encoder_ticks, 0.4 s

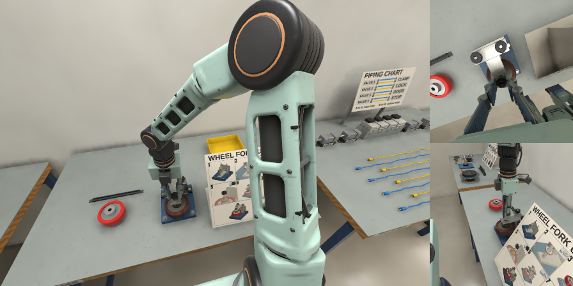R joints 11 27 44 120 -28 43 -122, 399 179 140, 0 0 -100, -14 -99 0, 26. Torso joints 451. Base. Camera 2 116 715, 73 -17 -66, -23 -97 0
2171,2357,2545,3412,1732,2537,666,26,451,0,0,2048

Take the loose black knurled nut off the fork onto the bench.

2223,2379,2611,3413,1686,2554,435,15,451,0,0,2048
